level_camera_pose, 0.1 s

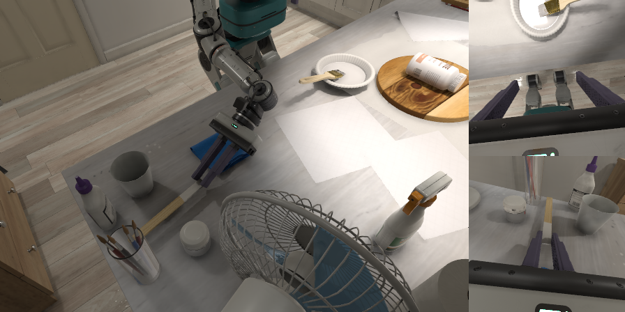R -107 614 441, -62 46 -64, -72 0 69, 21. L 228 436 1044, 0 100 0, -79 0 -62, 128. Camera 658, -3 77 64, 100 4 0
R473654360438546436428500569021 L557609511500600500421500438128

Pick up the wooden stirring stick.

R474650361438546436428500569000
